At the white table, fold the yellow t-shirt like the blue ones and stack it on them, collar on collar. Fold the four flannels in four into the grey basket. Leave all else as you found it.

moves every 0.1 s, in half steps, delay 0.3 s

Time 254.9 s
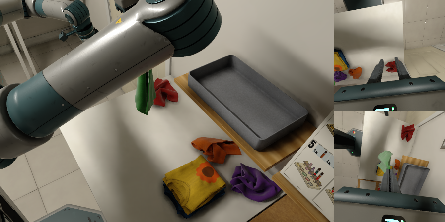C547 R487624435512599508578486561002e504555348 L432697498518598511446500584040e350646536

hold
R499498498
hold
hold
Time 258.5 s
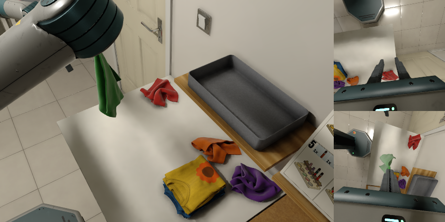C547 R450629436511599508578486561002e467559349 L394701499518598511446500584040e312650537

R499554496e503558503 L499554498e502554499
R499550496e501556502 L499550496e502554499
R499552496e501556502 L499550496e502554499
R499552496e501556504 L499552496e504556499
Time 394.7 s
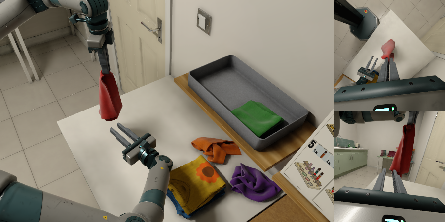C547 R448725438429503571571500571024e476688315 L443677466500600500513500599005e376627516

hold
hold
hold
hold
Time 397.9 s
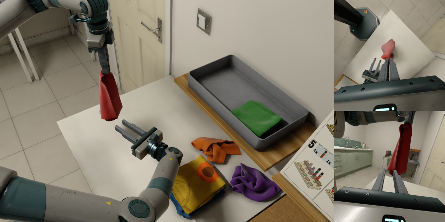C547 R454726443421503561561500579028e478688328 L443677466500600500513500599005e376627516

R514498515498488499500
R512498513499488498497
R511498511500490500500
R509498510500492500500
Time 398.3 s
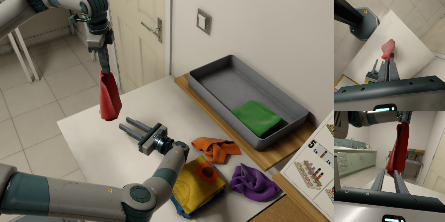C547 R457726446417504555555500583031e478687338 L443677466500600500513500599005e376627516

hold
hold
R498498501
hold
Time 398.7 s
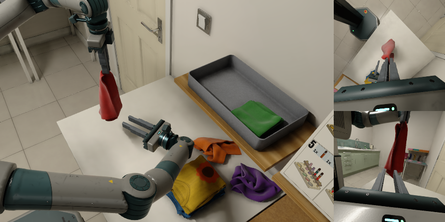C547 R459726447415504552552500585029e477687345 L443677466500600500513500599005e376627516

hold
R494498502500496500500
R489498505500492500500
R486498510500486500500
R485500512500484500500
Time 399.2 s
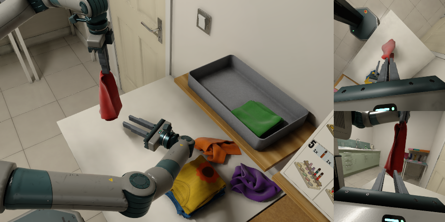C547 R459726448414504551552500586029e477687346 L443677466500600500513500599005e376627516

R483500513500480500500
R480500512500478500500
R477498514500476500500
R477498514500476500500
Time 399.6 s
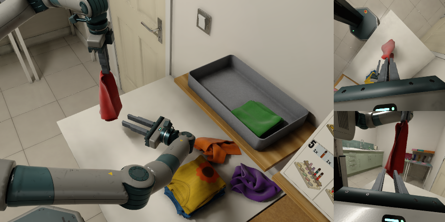C547 R457726449410504544544500590029e476688354 L443677466500600500513500599005e376627516

R475498515500474500500
R475498513500474500500
R475498513500478500500
R472496512499484498500
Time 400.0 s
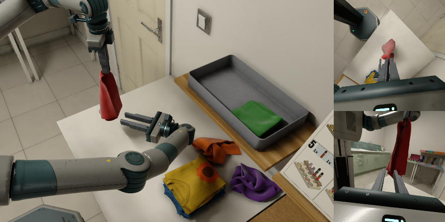C547 R454726452404503529529500596029e471689368 L443677466500600500513500599005e376627516

R469498508
R466496505
R466498503 L499498496
R465496501
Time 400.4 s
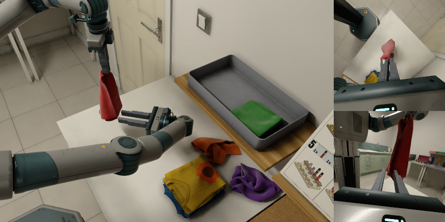C547 R450726455402504521521500598029e466689379 L443677467500600500513500599005e376627516

R467496501
R471496500
R481496497
R487498497
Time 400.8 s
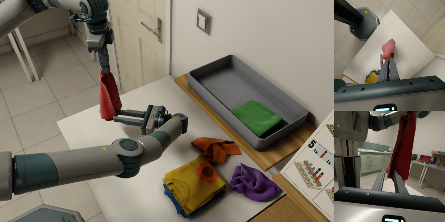C547 R445726455402504520520500598029e468689375 L443677466500600500513500599005e376627516

hold
hold
hold
hold
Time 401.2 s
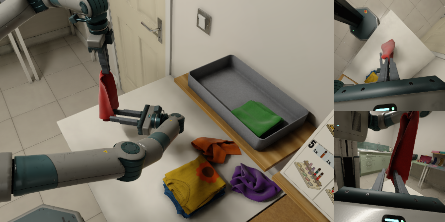C547 R443726455402504521521500598029e469689373 L443677466500600500513500599005e376627516

hold
R499498496
hold
hold
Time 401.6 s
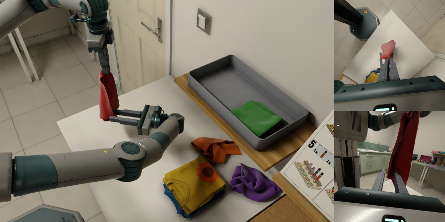C547 R443726455402504521521500598029e469689373 L443677466500600500513500599005e376627516

hold
hold
hold
hold
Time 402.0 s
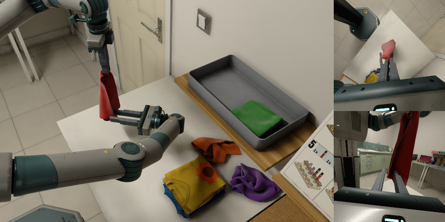C547 R443726455402504521521500598029e469689373 L443677466500600500513500599005e376627516

hold
hold
hold
hold
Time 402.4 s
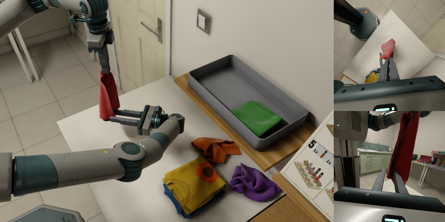C547 R443726455402504521521500598029e469689373 L443677466500600500513500599005e376627516

hold
hold
hold
hold
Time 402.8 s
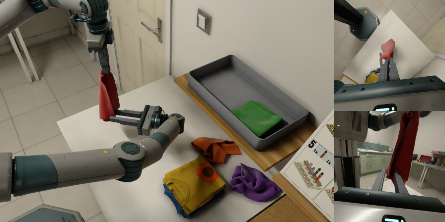C547 R443726455402504521521500598029e469689373 L443677466500600500513500599005e376627516

hold
hold
hold
hold
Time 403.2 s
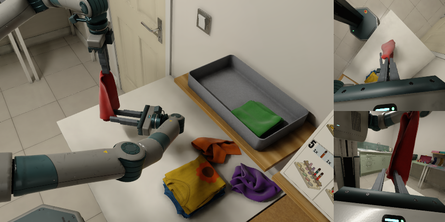C547 R443726455402504521521500598029e469689373 L443677466500600500513500599005e376627516

hold
hold
R493498498502500501500
R489498497502500501495
R487498497
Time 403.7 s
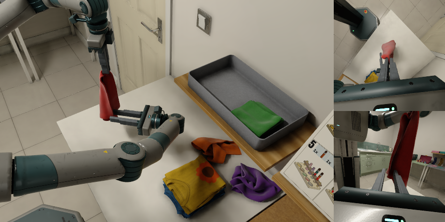C547 R443726455402504521521500598029e469689373 L443677466500600500513500599005e376627516

R487496497e501496502
R489498499
hold
L498498499
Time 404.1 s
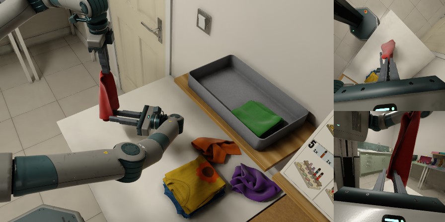C547 R442726455402503521521500598024e469689372 L443677466500600500513500599005e376627516

R498496499500500500488
hold
hold
hold
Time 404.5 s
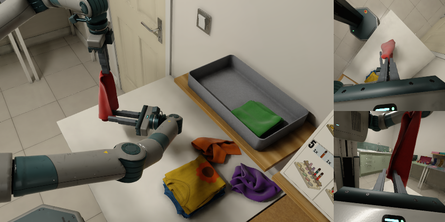C547 R441726455402503521521500598019e470689372 L443677466500600500513500599005e376627516

hold
hold
hold
hold
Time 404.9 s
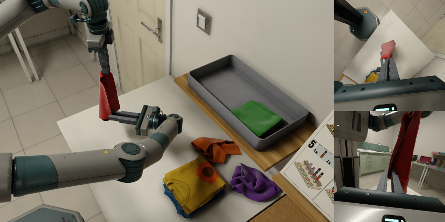C547 R441726455402503521521500598012e470689372 L443677466500600500513500599005e376627516

hold
hold
hold
hold
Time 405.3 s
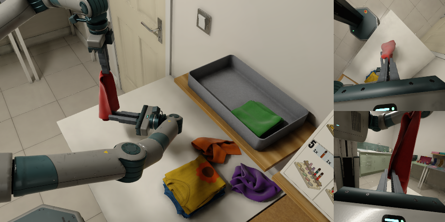C547 R441726455402503521521500598012e470689372 L443677466500600500513500599005e376627516

hold
hold
hold
hold
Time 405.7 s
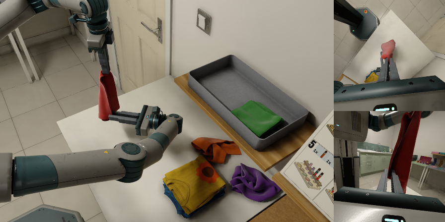C547 R441726455402503521521500598012e470689372 L443677466500600500513500599005e376627516

hold
hold
hold
hold
hold
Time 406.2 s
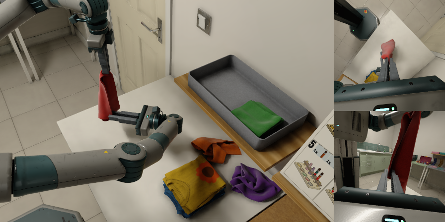C547 R441726455402503521521500598012e470689372 L443677466500600500513500599005e376627516

hold
hold
hold
hold
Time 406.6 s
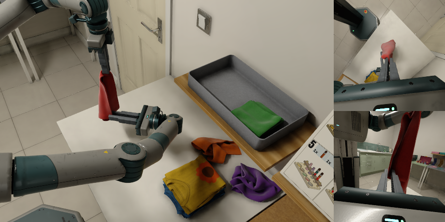C547 R441726455402503521521500598012e470689372 L443677466500600500513500599005e376627516

hold
hold
hold
hold
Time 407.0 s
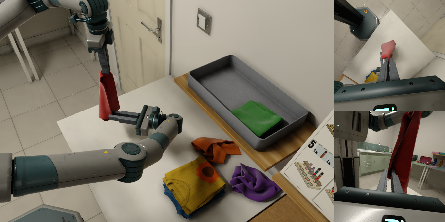C547 R441726455402503521521500598012e470689372 L443677466500600500513500599005e376627516

hold
hold
hold
hold
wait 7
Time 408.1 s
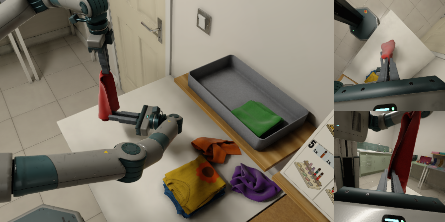C547 R441726455402503521521500598012e470689372 L443677466500600500513500599005e376627516

hold
hold
hold
hold
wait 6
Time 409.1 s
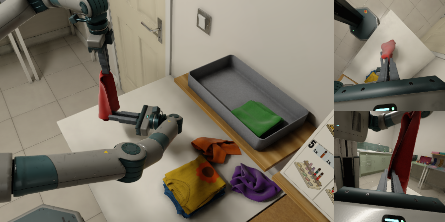C547 R441726455402503521521500598012e470689372 L443677466500600500513500599005e376627516

R497498497500502500494
R497498497500502500494
R497498497500500500495
R496498499
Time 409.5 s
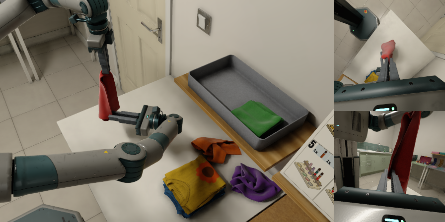C547 R441726455402503521521500598004e470689372 L443677466500600500513500599005e376627516

hold
hold
hold
hold
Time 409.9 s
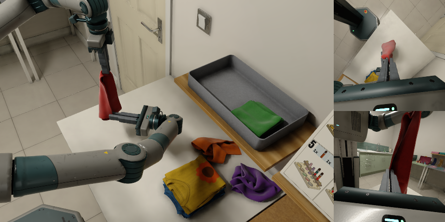C547 R441726455402503521521500598004e470689372 L443677466500600500513500599005e376627516

hold
hold
hold
hold
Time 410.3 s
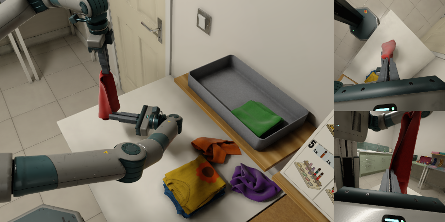C547 R441726455402503521521500598004e470689372 L443677466500600500513500599005e376627516

hold
hold
hold
hold
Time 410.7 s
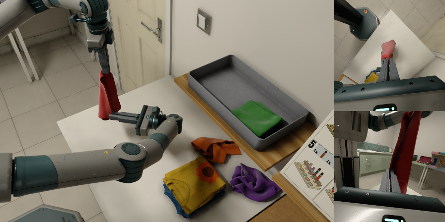C547 R441726455402503521521500598004e470689372 L443677466500600500513500599005e376627516

hold
hold
hold
hold
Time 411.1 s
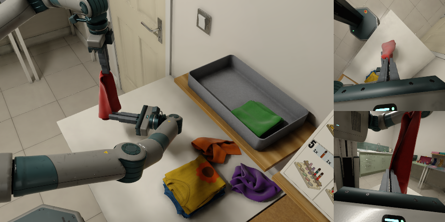C547 R441726455402503521521500598004e470689372 L443677466500600500513500599005e376627516

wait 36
R498496494499502496500 L496498499500494500500
R498496492496504493500 L494500500500488500500
R499496488493506489500 L490500501498482501500e495498503
R499496488493506488500 L490502501498480501500e495496503
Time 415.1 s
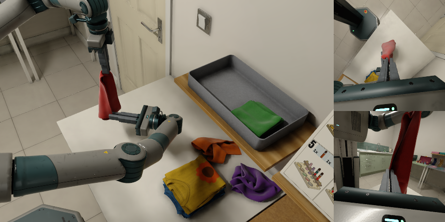C547 R441726455402504521521500598004e470689372 L443677467500600500511500599005e376627516

R498496486493506488500 L488502503496478501500
R499496488492506486500 L488504503497478503500
R500496485490506486500 L486504504497476503500
R500496485488508485500 L486504504497474503500
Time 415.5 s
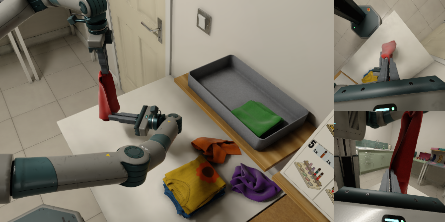C547 R441726453404511524525502597004e474684366 L441678467500600499500501600005e375626517

R502496483488508485500 L486504504496472501500
R502494483489508482500 L485506506496470501500
R501492481489508482500 L483506507496470501500
R501492481488510480500 L483508507497468503500
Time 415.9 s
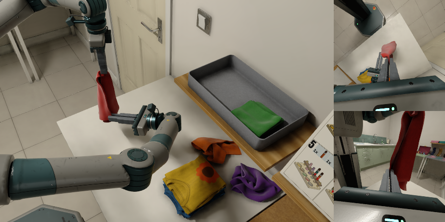C547 R441726451406520527529506596004e478679359 L440679468498600497487503599005e373627519

R501492479487510481500 L481508507497468503500
R503490479486510479500 L481508507497466503500
R503488479486510479500 L481510507497466503500
R503488479486510479500e513438472 L479510508497464503500
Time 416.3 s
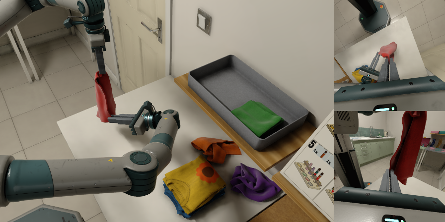C547 R442725448411533530535510593004e481672352 L437681469498600494467505594005e370628521

R503488479486510479500 L479512508495462503500
R504486478484510477500 L477514508494462502500
R504486476484510477500 L477516508494462502500
R506484476483510476500 L478518510496462501500
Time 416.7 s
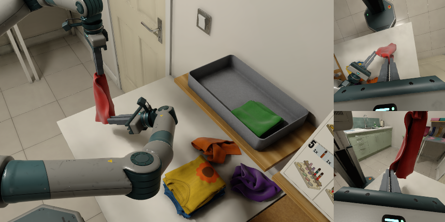C547 R442723445416544532541512590004e483661346 L435682470498600492450506586005e367629524

R506482476484512477500 L477518508497460503500e475506515
R504480476483512476500 L477520508495460503500
R504478476483512476500 L477522508495460503500
R504478478483510476500 L477524506495460503500
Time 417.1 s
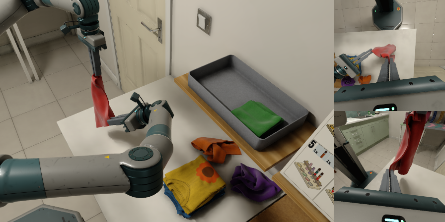C547 R444721441426560532549515586004e484650341 L431686472499599489430507571004e362631527

R503478479483510476500 L477524506495458503500
R503476481483510476500 L478524504495458503500
R501476481483512476500e484412509 L481524505494458502500
R501474481483512476500e480412512 L480526503494460502500
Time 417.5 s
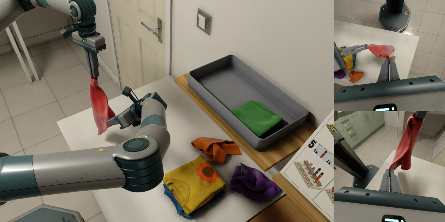C547 R445717437437572530557516581004e484637339 L427690473500599486415508552004e357632529

R502476483484512477500e476412519 L480526503496460501500
R502474485484510477500e475418521 L482526501497460503500
R500476485484510477500e475430523 L483524498495460503500
R500476485485510475500e478442518 L485524498495462503500
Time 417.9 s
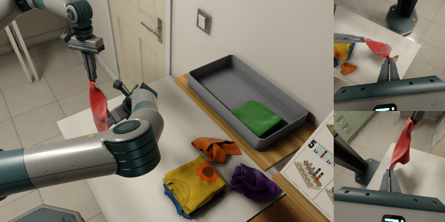C547 R445714435449581527564515576004e480622340 L425694474503599483406508533004e352635532

R498478486484510477500e481454515 L484524496495462503500
R499478488486510477500e482460517 L484522496496464501500
R497480490486510479500e480458524 L484522496496464501500
R495480491486510479500e478460527 L486520495496464501500
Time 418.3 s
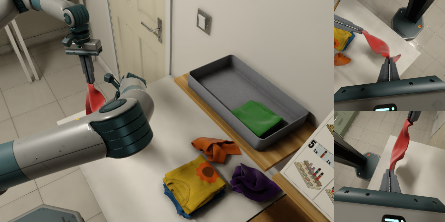C547 R445710433463590521571513570004e476610342 L422699474505598481401507508004e349637534

R496482493486510479500e481466528 L488518495497466503500
R496482493487510481500e479468529 L488518495495466503500
R498484492487508481500e479468530 L490516494497468503500
R498484492487508483500e478470533 L490516492496470501500
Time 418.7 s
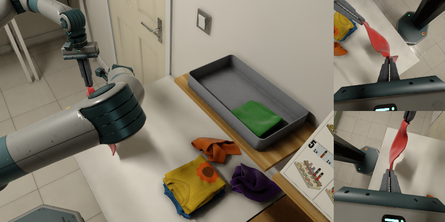C547 R445707432474595516575510565004e473603346 L420702474508598481401506490004e345638535

R496486493487508483500e480474532 L492514492496472501500
R496486493489508482500e481478530 L490514492496472501500
R496488493490508484500 L492512494497474503500
R497488495490508484500 L492510494496474501500
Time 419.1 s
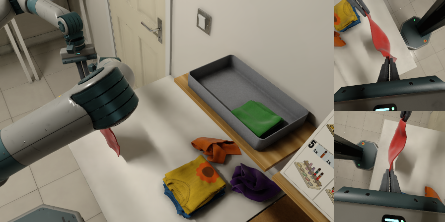C547 R445705431485599509580506560004e469597350 L419706473510597480404504471004e343640536

R497488495490506486500 L494508493498476501500
R497490495491506488500 L494508493498478501500
R495490495493506488500 L494508493498480501500
R497492495493506489500 L495506495498482501500
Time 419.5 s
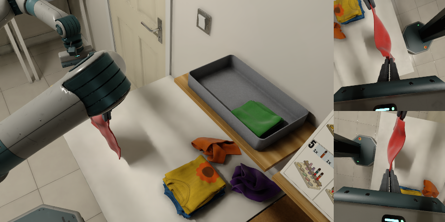C547 R444703430494600504582502557004e465593355 L418708472512597480410502457004e341641537

L497504495498488501500
hold
R499498496499500498500
hold
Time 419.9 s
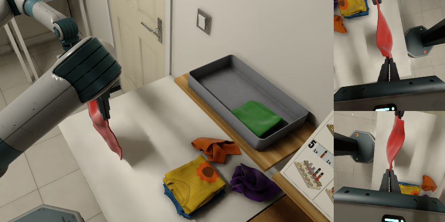C547 R444702430500600500584500554004e461589359 L417709472514597480414501449005e340642537

R499498496
hold
hold
hold
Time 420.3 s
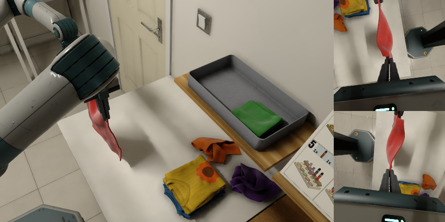C547 R444702430500600500584500554004e461588360 L417709472514597480414501448005e340642537

hold
L501498496
hold
hold
